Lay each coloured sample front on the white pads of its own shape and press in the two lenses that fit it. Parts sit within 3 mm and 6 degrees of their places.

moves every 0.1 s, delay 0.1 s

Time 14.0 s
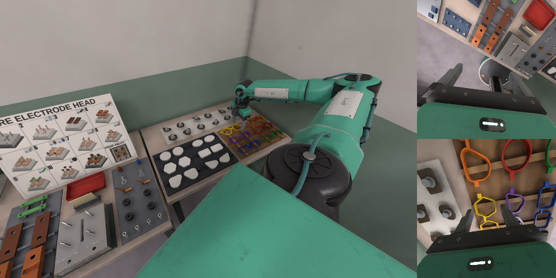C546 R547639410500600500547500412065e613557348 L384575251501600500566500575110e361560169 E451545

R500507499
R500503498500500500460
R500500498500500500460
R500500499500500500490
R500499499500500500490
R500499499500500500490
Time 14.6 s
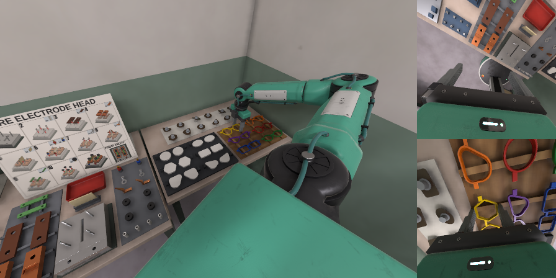C546 R547642410499600500546500411052e612557349 L384575251501600500566500575110e361560169 E451545

hold
R500498499
R500489499
R497479497
R486475486
R472476474
R464484466
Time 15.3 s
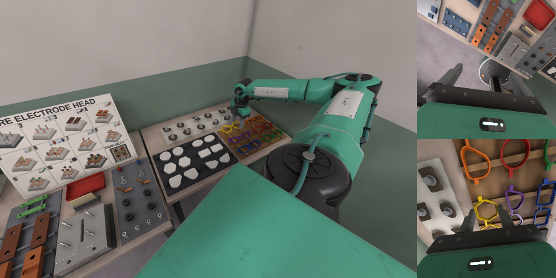C546 R545635408499600500547500411052e613557348 L384575251501600500566500575110e361560169 E451545

R460492464
R460498463500499500500
R460499463
R460499462
R460498462
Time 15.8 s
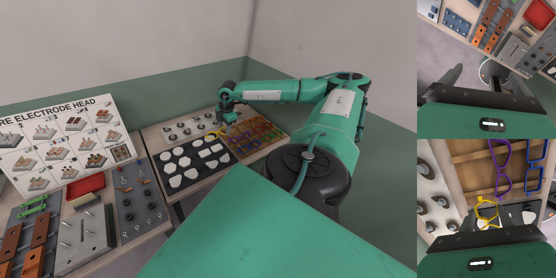C546 R524631390500600500547500412052e608558353 L384575251501600500566500575110e361560169 E451545

R460499462
R460499463
R460499463e467505521
R460499463e462502522
R459499463e459505521
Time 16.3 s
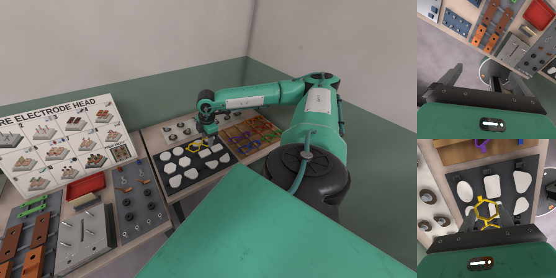C546 R502632371500600500547500412052e594562362 L384576251501600500566500575110e361560169 E451545

R460500463e457509519
R463503465e456508517
R468507470
R479510480
R490511489
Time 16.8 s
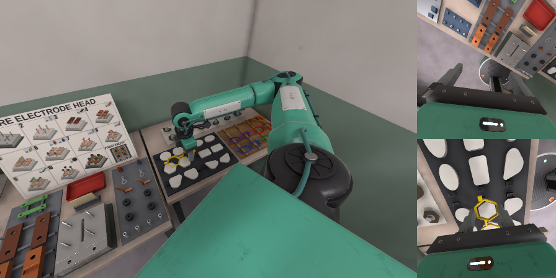C546 R482633353501600500547500412052e572565372 L385576251501600500566500575110e362560169 E451545

R497508495
hold
R501499500500500501500
hold
hold
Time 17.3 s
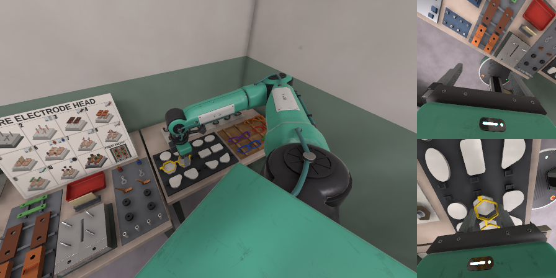C546 R479636350500600500547500412052e569566373 L385575251501600500566500575110e362560169 E451545

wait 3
R501500500
hold
hold
R501499499
hold
R500501500
R500506503
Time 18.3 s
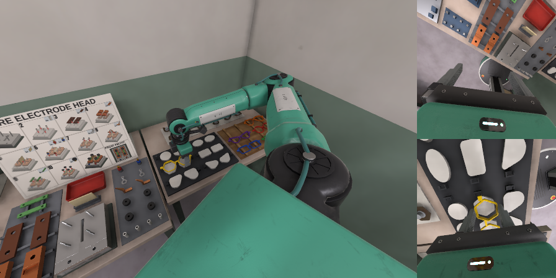C546 R479636350500600500547500412052e569566373 L385575251501600500566500575110e362560169 E451545

R500508503
R500507502
R500505500
R500504499
R500503499
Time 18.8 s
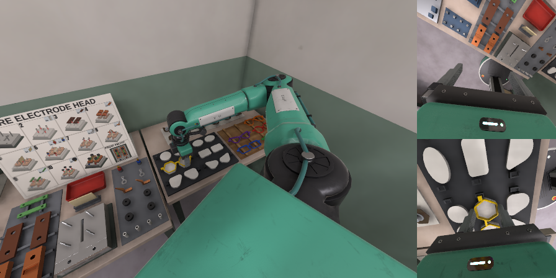C546 R479640352500600500547500412052e569568373 L385575251501600500566500575110e362560169 E451545

hold
R501500499
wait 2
R501500499500500500514
R501499499500500500512
hold
